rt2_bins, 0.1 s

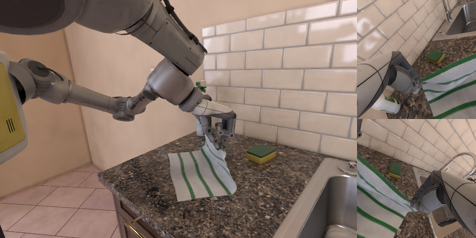R 689 72 1052, 13 3 -99, 97 22 13, 0, tips 17 43 134, 18 55 135, 7 49 68, -11 46 60. L 668 302 1048, 14 2 -99, -97 -19 -14, 0, tips 18 -46 133, 18 -58 136, 7 -49 68, -11 -47 60. Camera 596 -445 1284, -3 96 -28, 100 1 -7

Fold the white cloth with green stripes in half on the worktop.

0 121 127 126 128 125 127 255 128 128 128 128 128 128 128 128 128 128 128 128 121 127 126 129 124 128 255 128 128 128 128 128 128 128 128 128 128 128 128
